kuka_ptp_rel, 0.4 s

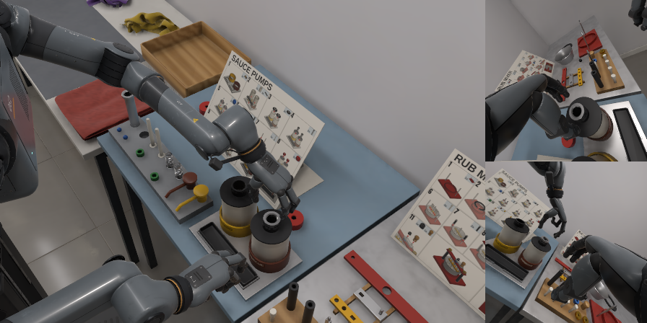R joints -45 52 8 137 48 -25 -3, 410 -337 1112, 35 13 -93, 87 31 38, 70, tips 17 3 124, 27 90 125, 6 90 125, -13 40 67. L joints 56 10 -65 74 42 -53 23, 586 -175 1083, 0 -1 -100, -64 77 -1, 62, tips 17 -7 124, 27 -86 125, 6 -86 124, -13 -40 66. Torso joints 897. Base. Camera 295 -784 1967, 23 63 -74, 94 -35 0

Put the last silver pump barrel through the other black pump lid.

R: PTP_REL {A1 -0.07, A2 0.34, A3 0.13, A4 -0.25, A5 0.55, A6 0.33, A7 -0.18}
R: GRIP(70.2)
L: PTP_REL {A1 -6.26, A2 12.28, A3 2.63, A4 16.84, A5 -0.51, A6 -4.05, A7 0.13}
L: GRIP(61.4)
L: SET_thumb({thumb_x -0.1, thumb_y -0.9, thumb_z 0.0})
